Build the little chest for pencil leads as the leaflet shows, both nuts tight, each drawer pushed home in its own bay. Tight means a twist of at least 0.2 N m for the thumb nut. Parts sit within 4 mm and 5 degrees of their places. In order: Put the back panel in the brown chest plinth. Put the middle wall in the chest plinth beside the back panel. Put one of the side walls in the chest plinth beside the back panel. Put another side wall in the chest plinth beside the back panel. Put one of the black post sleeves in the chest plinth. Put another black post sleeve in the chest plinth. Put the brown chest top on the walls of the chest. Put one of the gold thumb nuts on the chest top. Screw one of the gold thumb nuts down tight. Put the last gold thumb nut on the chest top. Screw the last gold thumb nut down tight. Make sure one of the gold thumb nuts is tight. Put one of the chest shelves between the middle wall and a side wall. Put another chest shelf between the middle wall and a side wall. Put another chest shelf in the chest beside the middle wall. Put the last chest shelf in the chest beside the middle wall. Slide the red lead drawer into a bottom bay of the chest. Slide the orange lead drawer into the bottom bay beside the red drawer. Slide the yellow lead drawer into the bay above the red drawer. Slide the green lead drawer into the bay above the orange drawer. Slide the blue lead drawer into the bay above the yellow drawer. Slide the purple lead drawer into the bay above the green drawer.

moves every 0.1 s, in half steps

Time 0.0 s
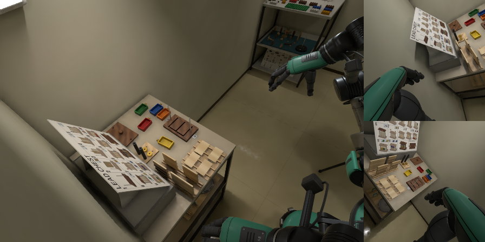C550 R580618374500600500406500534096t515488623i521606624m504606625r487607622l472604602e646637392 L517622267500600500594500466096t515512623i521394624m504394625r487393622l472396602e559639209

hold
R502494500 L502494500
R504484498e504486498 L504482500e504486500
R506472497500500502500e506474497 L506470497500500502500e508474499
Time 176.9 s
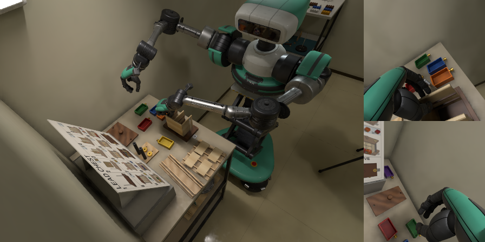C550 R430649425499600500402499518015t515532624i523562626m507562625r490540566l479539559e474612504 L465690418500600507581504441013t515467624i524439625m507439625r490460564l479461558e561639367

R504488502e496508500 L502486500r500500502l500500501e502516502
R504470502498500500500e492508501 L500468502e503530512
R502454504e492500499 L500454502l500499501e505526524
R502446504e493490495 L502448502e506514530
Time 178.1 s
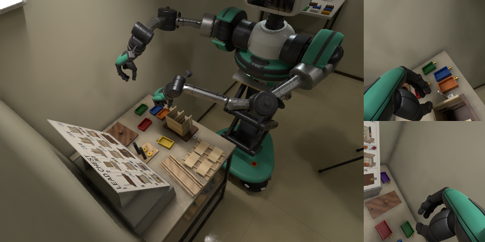C550 R431632425500600500402500518015t515532624i523562626m507562625r490540566l479539559e472608501 L465672418500600507581504441013t515467624i524439625m507439625r490460566l479461560e563643381

hold
hold
Rt500495500i500505499m500505500 L511494489500502500500e506496485
Rt500492500i500507499m500508500 L519492474498504500500e514488468
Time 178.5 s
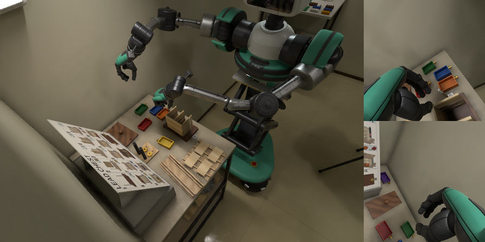C550 R430632425500600500402500518019t515530624i523564625m507564625r490540566l479539559e472608501 L467672416500600506580504440013t515467624i524439625m507439625r490460566l479461560e563643380

Ri500507500e498508498 L527490458496508500500e523480453
L534488448494510501500e528474444
L539486441494510499500e532474446
L541484439494512499500
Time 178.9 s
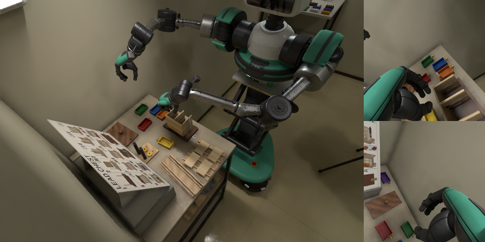C550 R430632425500600500402499518030t515524624i523570625m507570625r490540566l479539559e472609501 L474669404500600502576501435013t515467624i524439625m507439625r490460566l479461560e569638369

L541488441496512500500
R500500500 L544494442496510500500
R501506490 L547500440496508500500
R500516480500502500500 L549506440498508500500e548506462
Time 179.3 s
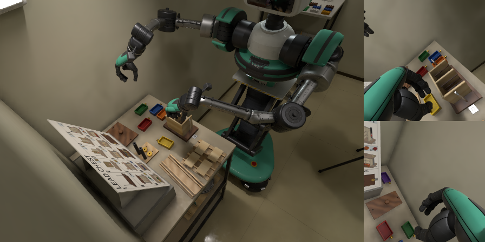C550 R430633424500600500402500518030t515524624i523570625m507570625r490540566l479539559e472609500 L484668391498600499571500429013t515467624i524439625m507439625r490460566l479461560e578639361

R500526468500504500500 L551508440498508500500
R499534460500506500500 L551508438498506502500e547518472
R497538454500506500500 L549508440498506502500
R496538452498506502500 L547510442498508500500
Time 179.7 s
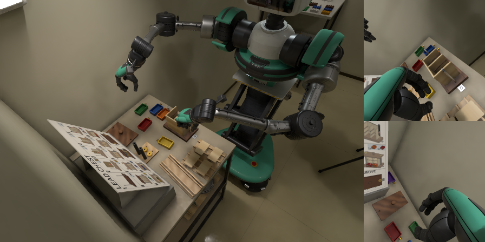C550 R430641415500600500402500522030t515524624i523570625m507570625r490540566l479539559e471610493 L495670378496600497567501426013t515467624i524439625m507439625r490460566l479461560e589642354

R496538452498506502500 L545508442498508500500
R497540454500504500500 L545508442498506500500
R497538454500504500500 L547508442498506502500
R499538454500506500500 L550508444498508502500
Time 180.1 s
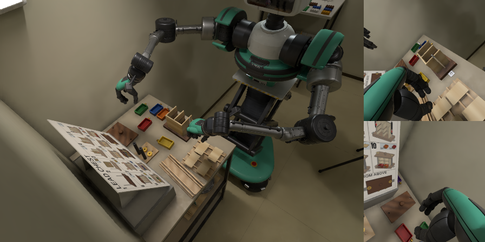C550 R429650404500600500403500526030t515524624i523570625m507570625r490540566l479539559e471612482 L505672365494600496563500422013t515467624i524439625m507439625r490460566l479461560e599644350

R499536454500506500500 L550508444498508502500
R499538454498506502500 L548508444498506500500
R499540454498506502500 L540508451498506500500
R499542454 L533506460
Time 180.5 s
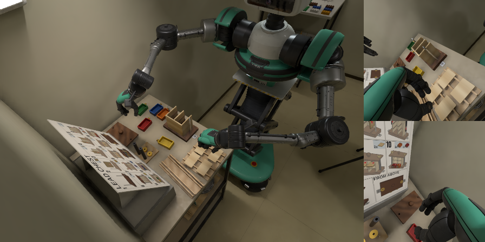C550 R429658394499600500405500530030t515524624i523570625m507570625r490540566l479539559e472615471 L514674354493600495559500419013t515467624i524439625m507439625r490460566l479461560e608645347

R499542456500504500500 L526504469498504500500e521494491
R499542460500504500500 L519502476
R497544460 L510500487
R498546462498502502500
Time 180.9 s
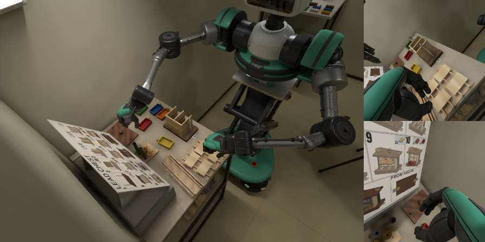C550 R428668385500600500405500532030t515524624i523570625m507570625r490540566l479539559e476619460 L518675349492600494558500418013t515467624i524439625m507439625r490460566l479461560e612645346

R498550466
R498550468
R499544472500500500500
R499536476 L500500500
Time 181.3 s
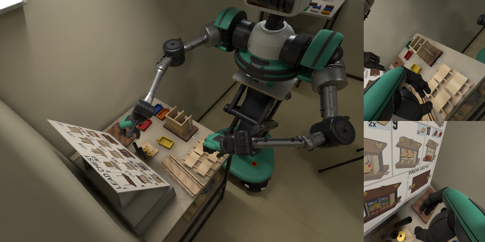C550 R428679378500600500406500533030t515524624i523570625m507570625r490540566l479539559e480624451 L518675350493600494558500418013t515467624i524439625m507439625r490460566l479461560e611644346

R498524482
R499518488
hold
hold
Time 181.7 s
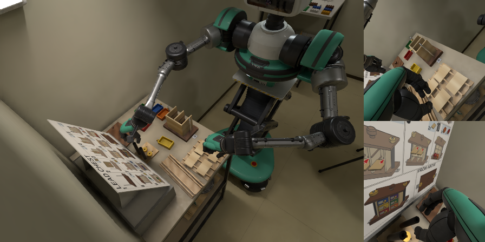C550 R427682376500600500406500533030t515524624i523570625m507570625r490540566l479539559e483626447 L518675349493600494558500418013t515467624i524439625m507439625r490460566l479461560e611644346

hold
R500500500
hold
hold
R500498500
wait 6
R500502500
R498506500t500504499i500497499m500498499
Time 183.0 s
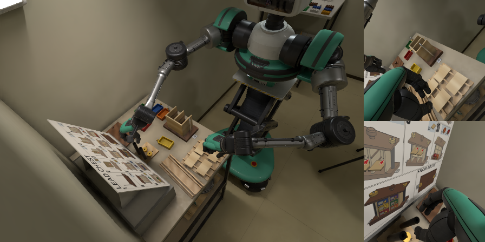C550 R427682376499600500406499533030t515524624i523570625m507570625r490540566l479539559e483626447 L518675350493600494558500418013t515467624i524439625m507439625r490460566l479461560e611644346

R498512500t500502500i500498500m500498500
R500518500t500503500
R500520502t500507499i500497499m499497499r500500498l500500498
R500518502t500500501i500499500m500499500r500500501l500500501
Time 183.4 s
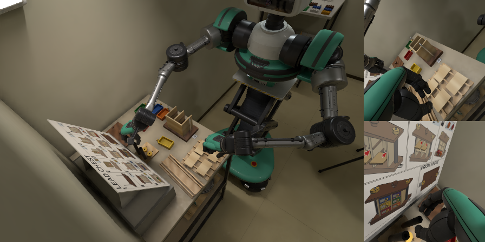C550 R427686376500600500406500533024t515528624i523567625m506567625r490540565l479539559e483627447 L518675349493600494558500418013t515467624i524439625m507439625r490460566l479461560e611644346

R498516500t500501500i500498500m500499500r500500501l500500501
R500512500t501505499i500497500m500497500r500500499l500500499
R500508500t500498500i500501500m500500501r500500501l501500500
R498506502r500500501l501500500
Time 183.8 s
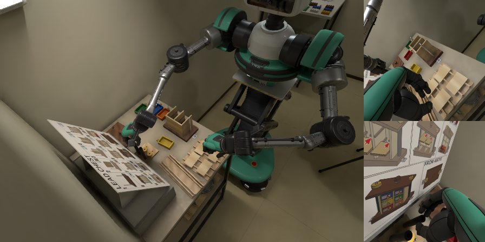C550 R427689376499600500406499533018t516531623i523564625m506565625r490540565l479539559e484629446 L518675349493600494558500418013t515467624i524439625m507439625r490460566l479461560e611644346

Rr500500501l500500501
Rm500501500
R500500500
hold
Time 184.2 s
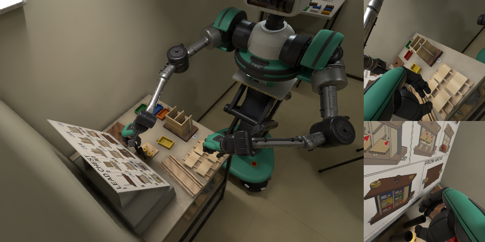C550 R427689376499600500406499533025t515527624i523567625m506567625r490540566l479539560e484629446 L518675350493600494558500418013t515467624i524439625m507439625r490460566l479461560e611644346

Rt500502500i500498500m500497500
Rt500505500i500496500m500495500
Rm500495500
Rt500504500i500496500m500494500
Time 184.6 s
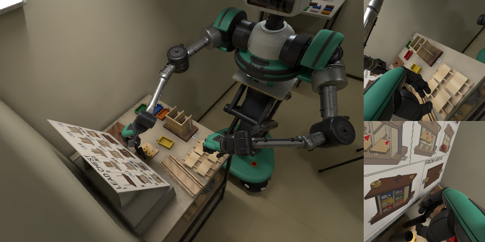C550 R427689376499600500406499533017t515531624i523564625m506562626r490540566l479539560e484629446 L518675350493600494558500418013t515467624i524439625m507439625r490460566l479461560e611644346

Rt500503500i500496500m500494500
Rt500503500i500496500m500494499
Rt500504500i500496500m500494499
Rt500499500i500496500m500499500
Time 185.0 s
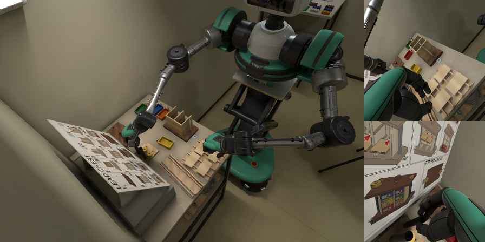C550 R427689376499600500406499533009t515533625i523559625m507556626r490540566l479539560e484629446 L518675350493600494558500418013t515467624i524439625m507439625r490460566l479461560e611644346

Ri500496500
hold
Rt500507499i500500499m500497499
Rt501512497i499499499m500495498r500500497l500500497
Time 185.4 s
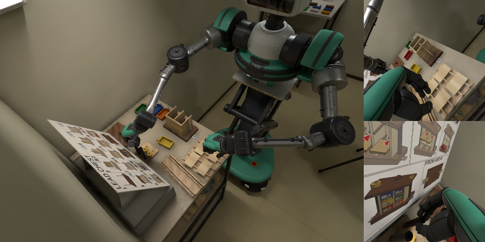C550 R427689376499600500406499533009t515533624i524558625m507556626r490540566l479539560e484629446 L518675350493600494558500418013t515467624i524439625m507439625r490460566l479461560e611644346

Rt501508499i500500499m500497499
Rt500507498i499497499m499496498r500500497l501500497
Rt500507498i499496499m499495498r500500497l501501498
Rt500508498r500500497l501501498
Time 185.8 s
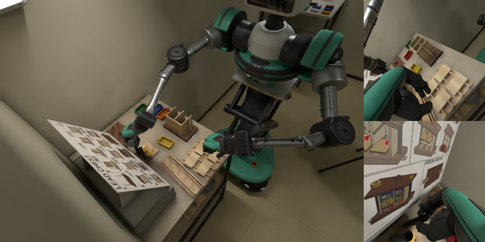C550 R427689376499600500406499533007t516534624i523558625m506556625r490540562l479540556e484629446 L518675350493600494558500418013t515467624i524439625m507439625r490460566l479461560e611644346

Rr500500497l500500498
Rr500500497l500500498
Rl500500498
R500496500
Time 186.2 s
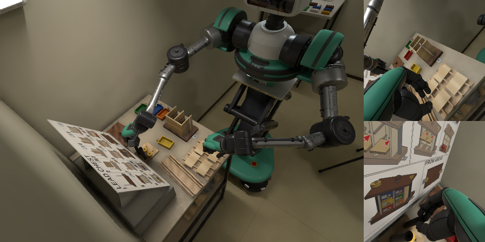C550 R427689376499600500406499533007t516534625i523558625m506556626r490540559l479540553e484629446 L518675350493600494558500418013t515467624i524439625m507439625r490460566l479461560e611644346

R500492500r500501498l500501498
R500486500
R502482500
R502470500r499501499l500501499
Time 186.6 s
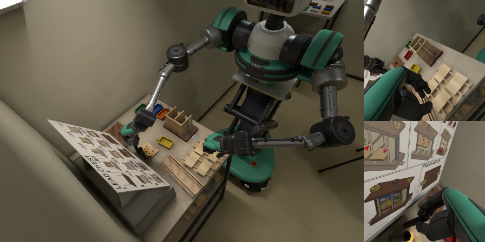C550 R427686376499600500406499533007t516534625i523558625m506556626r490541557l479541552e484628446 L518675349493600494558500418013t515467624i524439625m507439625r490460566l479461560e611644346

R502458500
R505452505500496500500
R510452513500490500500t499508498r500502499
R515452520500486500500
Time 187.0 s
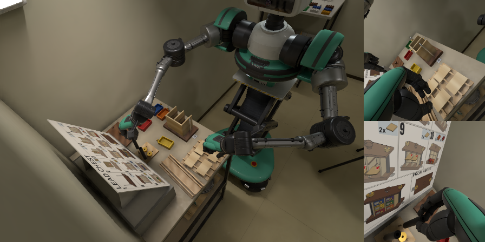C550 R428676378499600500404499528007t515534625i523558625m506556626r490542556l478542551e480623451 L518675349493600494558500418013t515467624i524439625m507439625r490460566l479461560e611644346

R517456524500482498500
R519456526500478498500t500510496i500495498m500495497
R521456528500478500500t500511496m500494497
R521456528500480500500
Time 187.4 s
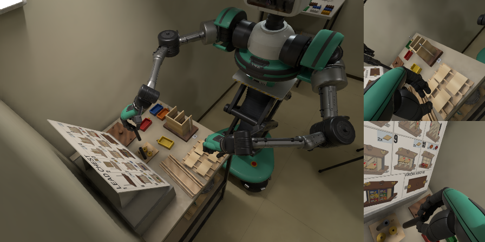C550 R432667383499600500401499513006t515535624i524557625m506556625r490543556l478542551e474619463 L518675350493600494558500418013t515467624i524439625m507439625r490460566l479461560e611644346

R521458526502480498500
R522464530502478498500
R524470533500476500500
R527476537500476500500
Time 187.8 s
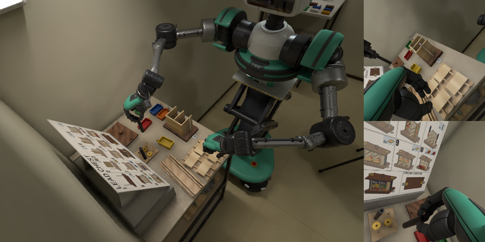C550 R437659390499600500400499496006t515535624i524557625m506556625r490543556l478542551e471616475 L518675349493600494558500418013t515467624i524439625m507439625r490460566l479461560e611645346

R531482541500476498500
R531486543500476498500
R531488543502476500500
R531488541502476500500
